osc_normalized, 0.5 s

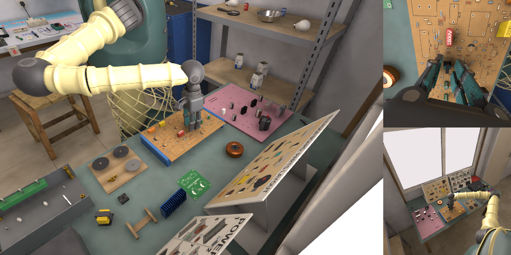R 492 -552 61, 0 0 -100, -67 74 0, 28. Base. Camera 644 -1177 629, -18 71 -68, 97 24 0

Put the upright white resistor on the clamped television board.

[0.040, 0.058, 0.173, 0.002, -0.002, 0.021, 0.49, 0.000, 0.000, 0.000]
